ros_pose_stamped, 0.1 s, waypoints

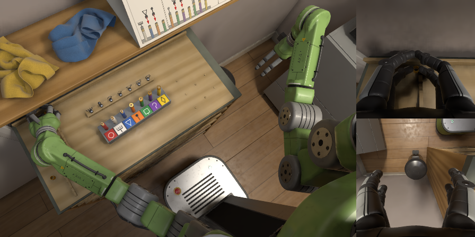R 389 -470 75, 0 0 -100, 0 100 0, 126, tips 18 -74 147, 18 74 147, -18 74 147, -18 -74 147. L 715 409 41, 82 -1 -58, -1 -100 0, 0, tips 19 4 146, 18 -7 146, -18 -11 146, -18 13 146. Base. Camera 252 188 894, 18 -21 -96, -56 -82 8
right_pose: {position: {x: 0.3889, y: -0.4701, z: 0.0755}, orientation: {x: 0.000, y: -1.000, z: 0.000, w: 0.001}}
right_gripper: {position: 0.1261}
right_thumb: {thumb_x: 0.0184, thumb_y: -0.0738, thumb_z: 0.1467}
right_index: {index_x: 0.0184, index_y: 0.0737, index_z: 0.1467}
right_middle: {middle_x: -0.0184, middle_y: 0.0737, middle_z: 0.1467}
right_ring: {ring_x: -0.0184, ring_y: -0.0737, ring_z: 0.1467}
left_pose: {position: {x: 0.7153, y: 0.4089, z: 0.0408}, orientation: {x: 0.888, y: -0.005, z: 0.461, w: 0.001}}
left_gripper: {position: 0.0000}
left_thumb: {thumb_x: 0.0189, thumb_y: 0.0039, thumb_z: 0.1460}
left_index: {index_x: 0.0184, index_y: -0.0072, index_z: 0.1458}
left_middle: {middle_x: -0.0184, middle_y: -0.0108, middle_z: 0.1458}
left_ring: {ring_x: -0.0184, ring_y: 0.0135, ring_z: 0.1464}
base: {forward: 0.0000, left: 0.0000, turn_left: 0.000}

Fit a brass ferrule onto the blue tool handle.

right_pose: {position: {x: 0.3889, y: -0.4702, z: 0.0754}, orientation: {x: 0.000, y: -1.000, z: 0.000, w: 0.000}}
left_pose: {position: {x: 0.6812, y: 0.3626, z: 0.0897}, orientation: {x: 0.882, y: -0.102, z: 0.457, w: 0.056}}
left_thumb: {thumb_x: 0.0189, thumb_y: -0.0043, thumb_z: 0.1421}
left_index: {index_x: 0.0184, index_y: 0.0044, index_z: 0.1402}
left_middle: {middle_x: -0.0184, middle_y: 0.0018, middle_z: 0.1404}
left_ring: {ring_x: -0.0184, ring_y: -0.0002, ring_z: 0.1408}
base: {forward: -0.0003, left: -0.0001, turn_left: 0.001}
